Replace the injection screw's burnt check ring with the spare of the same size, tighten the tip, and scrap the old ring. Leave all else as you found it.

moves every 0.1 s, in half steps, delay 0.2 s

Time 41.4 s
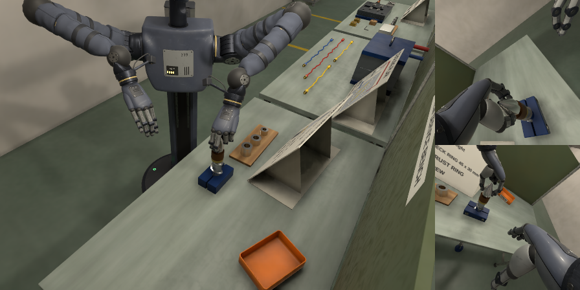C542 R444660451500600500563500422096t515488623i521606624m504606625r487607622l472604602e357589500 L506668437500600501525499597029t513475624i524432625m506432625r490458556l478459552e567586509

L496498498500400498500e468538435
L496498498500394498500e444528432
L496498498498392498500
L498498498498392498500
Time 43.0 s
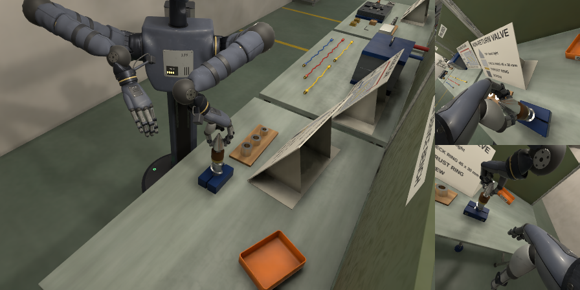C542 R444660451500600500563500422096t515488623i521606624m504606625r487607622l472604602e357589500 L506666437500600500403500476028t516476624i524431625m506433625r490457555l478458551e535595484

L500464504500502500500
L498466510498512500500
L494478518498522500500
L491492524500530500500
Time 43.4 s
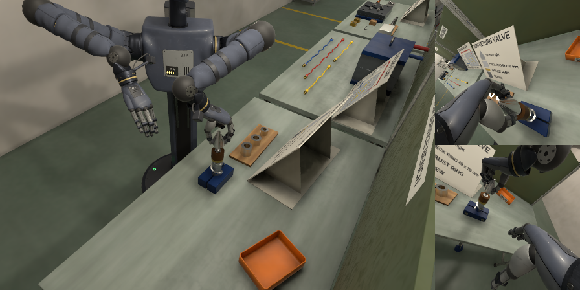C542 R444660451500600500563500422096t515488623i521606624m504606625r487607622l472604602e357589500 L506661437500600500403500478028t516476624i524431625m506433625r490457555l478458551e536593486

L491504524500534500500t501478494m500509497
L491512526500536500500e516486514
L489516530502536500500
L491526536500536500500
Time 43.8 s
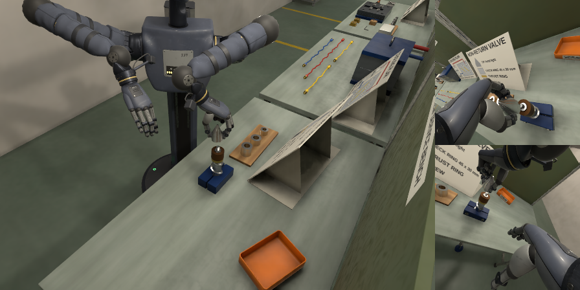C542 R444660451500600500563500422096t515488623i521606624m504606625r487607622l472604602e357589500 L504661442500600500400500501028t516476624i524431625m506433625r490457555l478458551e539590489

L493540542500536500500
L495558550500534500500
L499574554500530500500
L500584556500526500500e504522486
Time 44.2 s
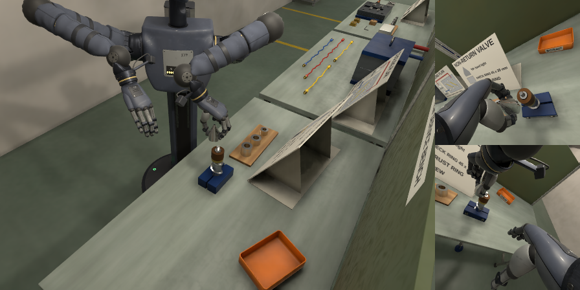C542 R444660451500600500563500422096t515488623i521606624m504606625r487607622l472604602e357589500 L502667449500600500403500525028t516475624i524431625m506433625r490457555l478458551e543589490

L500588556502522500500e497526480
L500586556502518500500e491534476
L503582552500514500500t500478493i498511497
L503570542500512500500e501556472
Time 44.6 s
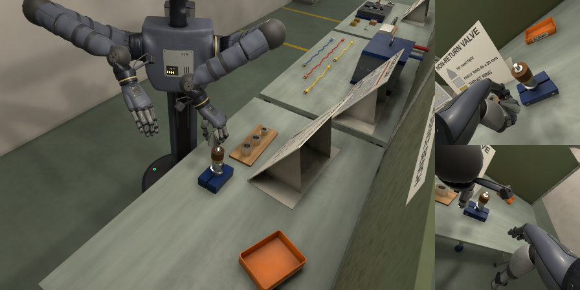C542 R444660451500600500563500422096t515488623i521606624m504606625r487607622l472604602e357589500 L502687462501600500411500546028t516475624i524431625m506433625r490457555l478458551e543596485

L501556532500510500500e515574470
L501544520e519568477
L502536510500502502500e508546486
L500526504e504532492
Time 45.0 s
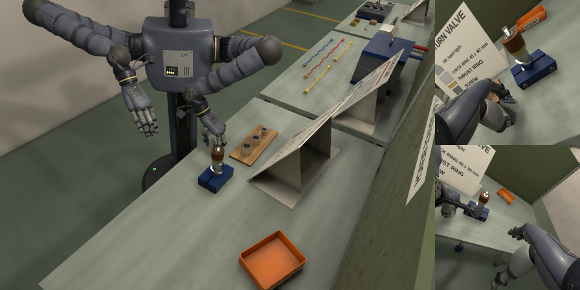C542 R444660451500600500563500422096t515488623i521606624m504606625r487607622l472604602e357589500 L502701470501600500415501553028t515475624i524431625m506433625r490457555l478458551e544607481

L500518502e504528494
L500508500e502518498
hold
hold
